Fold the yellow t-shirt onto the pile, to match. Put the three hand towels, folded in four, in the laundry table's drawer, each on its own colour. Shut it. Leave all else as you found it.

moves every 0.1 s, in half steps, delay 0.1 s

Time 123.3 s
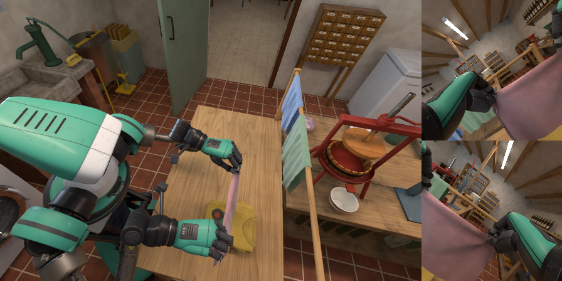C550 R516639284561579498579439492000t510546622i522550625m503558626r489546620l472549609e442680237 L527639335556580477425560526000t518454622i518441627m504453623r488453619l472451609e483684402

R496506501e524526511 L494506502500500497500e514524479
R496498501499500498500e512510508
L496494501
hold
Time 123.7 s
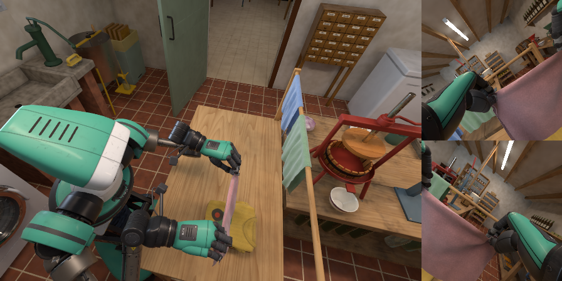C550 R515640284562579497578438493000t510546622i522550625m503558626r489546620l472549609e447686239 L526640335557579477426562526000t518454622i518441627m504453623r488453619l472451609e487689397

hold
hold
hold
B500501500
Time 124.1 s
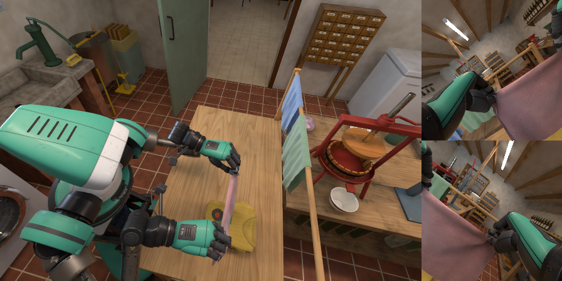C550 R515641284561579497579439493000t510546622i522550625m503558626r489546620l472549609e447686239 L526641335557579477425561526000t518454622i518441627m504453623r488453619l472451609e486690397

B497505500
B494512500
B490519500
B486526500
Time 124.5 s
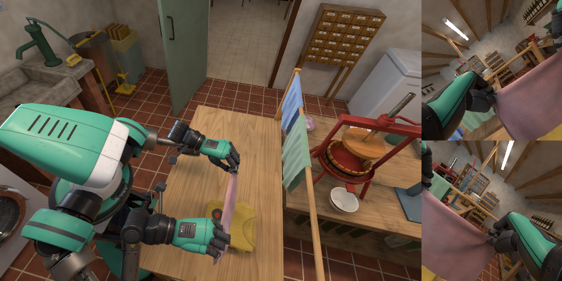C550 R514641286561579497579439492000t510546622i522550625m503558626r489546620l472549609e446686242 L525641337557579477425561526000t518454622i518441627m504453623r488453619l472451609e486690400

B482532500
B479538500
B477542500
B475547500
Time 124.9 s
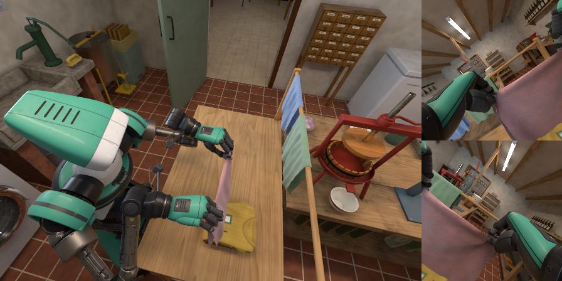C550 R510641302561579497579439492000t510546622i522550625m503558626r489546620l472549609e442686255 L521641353557579477425561526000t518454622i518441627m504453623r488453619l472451609e482690414

B473550500
B471552500
B471553501
B471553501
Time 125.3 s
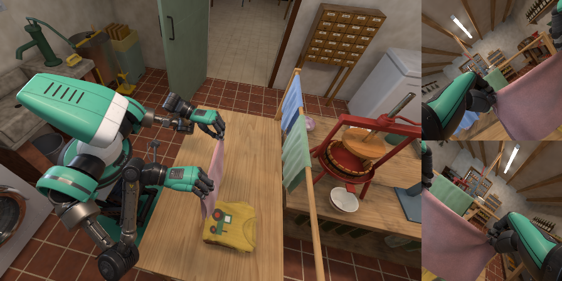C550 R503641325561579497579439493000t510546622i522550625m503558626r489546620l472549609e436686277 L514641376557579477425561526000t518454622i518441627m504453623r488453619l472451609e475690435

B472552500
B473550500
B474547500
B476543500
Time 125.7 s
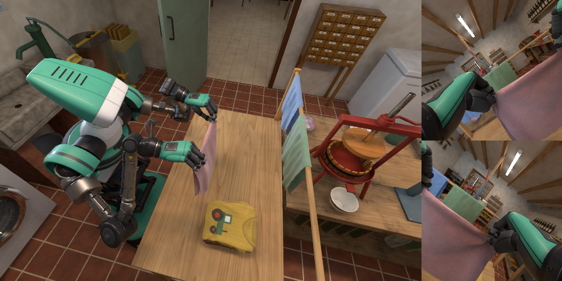C550 R496641348561579497579439493000t510546622i522550625m503558626r489546620l472549609e429686301 L507641399557579477425561526000t518454622i518441627m504453623r488453619l472451609e468690459

B479538500
B483532500
B486526500
B490519500
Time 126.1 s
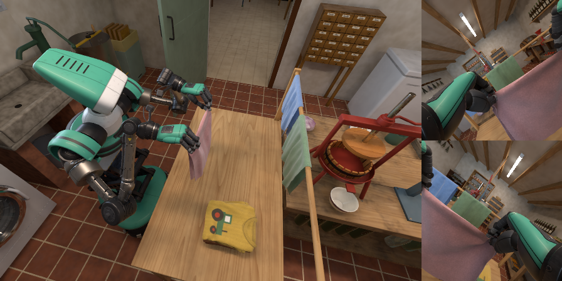C550 R491641365562579497578438493000t510546622i522550625m503558626r489546620l472549609e424686318 L502641416557579477425561526000t518454622i518441627m504453623r488453619l472451609e463690476

B493512500
hold
hold
hold
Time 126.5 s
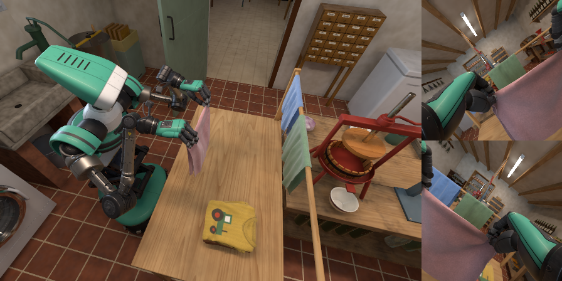C550 R490641369561579497578438493000t510546622i522550625m503558626r489546620l472549609e422686324 L501641420557579477425561526000t518454622i518441627m504453623r488453619l472451609e461690482

hold
hold
hold
hold
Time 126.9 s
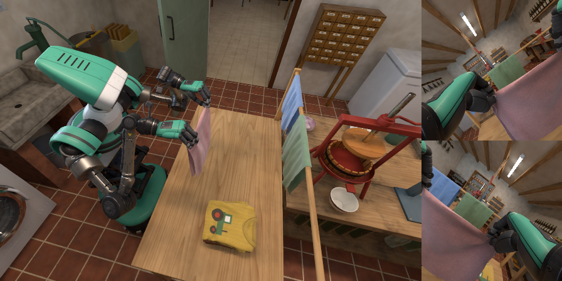C550 R490641369561579497579439493000t510546622i522550625m503558626r489546620l472549609e422686324 L501641420557579477425561526000t518454622i518441627m504453623r488453619l472451609e461690482

hold
hold
hold
hold
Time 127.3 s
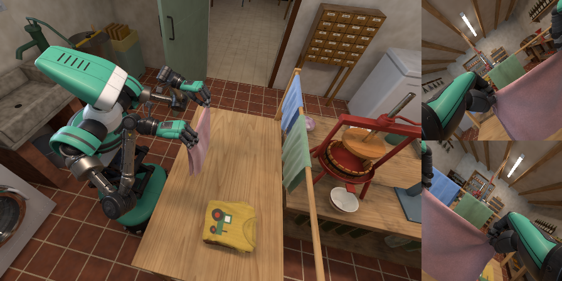C550 R490641368561579497579439493000t510546622i522550625m503558626r489546620l472549609e422686324 L501641420557579477425561526000t518454622i518441627m504453623r488453619l472451609e461690482

hold
hold
hold
hold
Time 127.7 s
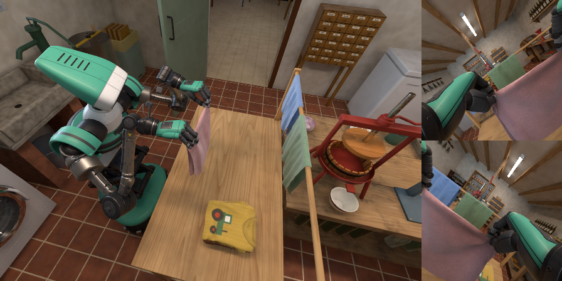C550 R490641368561579497579439493000t510546622i522550625m503558626r489546620l472549609e422686324 L501641420557579477425561526000t518454622i518441627m504453623r488453619l472451609e461690482

hold
hold
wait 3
R519508498 L520508499
R542518498 L542518498
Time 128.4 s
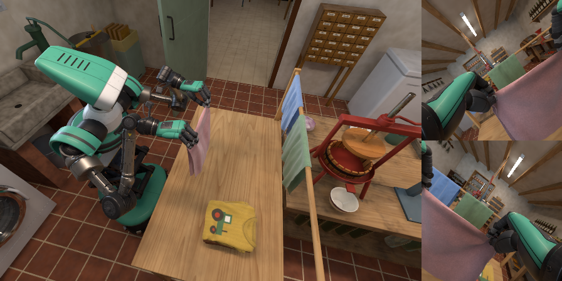C550 R490641369562579497578438493000t510546622i522550625m503558626r489546620l472549609e422686324 L501641420557579477425561526000t518454622i518441627m504453623r488453619l472451609e461690482

R562526497501500502500 L562526494501500502500
R570530495 L572530494500500503500
R577534494500500503500 L580532495
R583534495 L583534495
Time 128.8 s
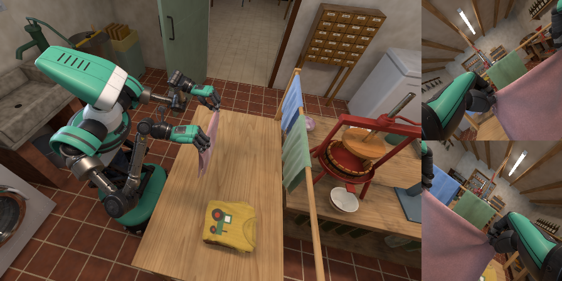C550 R503647368560580498579440492000t510546622i522550625m503558626r489546620l472549609e423688326 L514647418556580478424560526000t518454622i518441627m504453623r488453619l472451609e460692483

R586536495501502502500 L586538495501500502500
R585538494 L586542495
R579540493500500500500 L580542495500502503500
R573542493500500500500 L573540493
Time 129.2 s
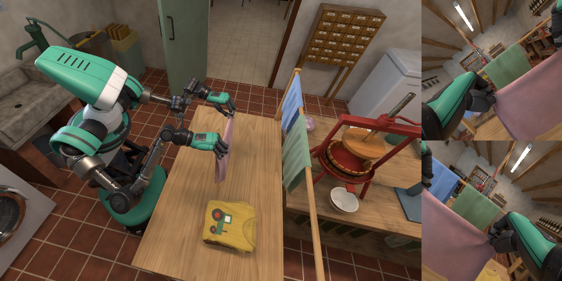C550 R521655366559581497581441492000t510546622i522550625m503558626r489546620l472549609e425690330 L532655418554581478423558527000t518454622i518441627m504453623r488453619l472451609e460694483

R561542493501500502500 L561538493498500501500
R551540493501500502500 L549540494
R539540494500500503500 L538542493500500503500
R532542495500500503500e501506504 L531542493501500504500
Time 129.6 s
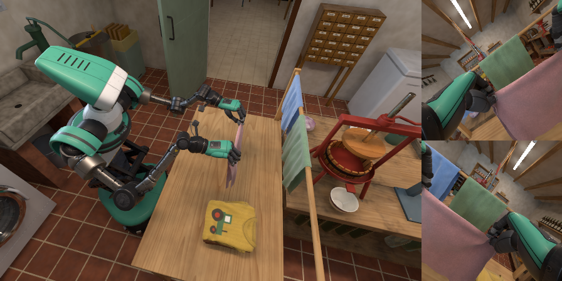C550 R533663365557582498582443491000t510546622i522550625m503558626r489546620l472549609e428691334 L544663416553582478422557527000t518454622i518441627m504453623r488453619l472451609e459695481

R526544494501500504500e498508501 L526544494501500504500
R523544494e498510504 L523544497501500504500
R516544498501500504500e497512505 L517544499501500504500
R509540498501500504500 L510538500501500504500
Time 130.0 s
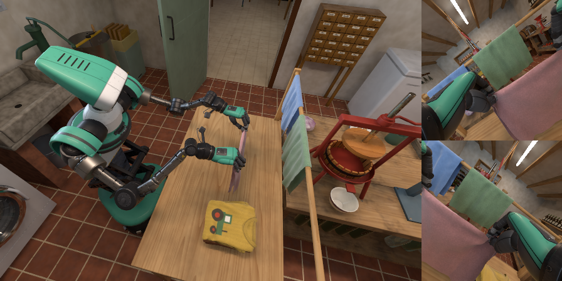C550 R538671364555584498583445491000t510546622i522550625m503558626r489546620l472549609e428692335 L549672415550584478421554527000t518454622i518441627m504453623r488453619l472451609e459697480

R497536500501500504500 L496536501
R484532502 L483532504501500504500
R468528505501500504500 L468530508
R455526508 L456528509
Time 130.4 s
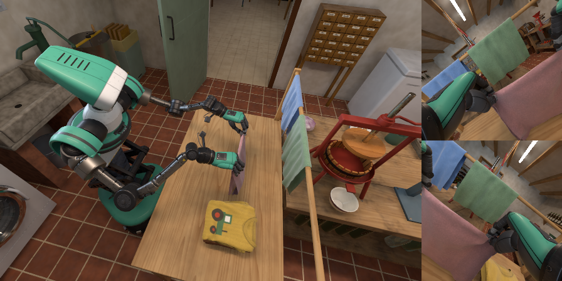C550 R537680364552585499585448491000t510546622i522550625m503558626r489546620l472549609e426696335 L548680415547586479419551528000t518454622i518441627m504453623r488453619l472451609e457700481

R449526510 L452526510501500502500
R449528510500500503500 L450526512501500504500e482526529
R452530510501500504500 L452530510501500504500
R452532510 L453534512
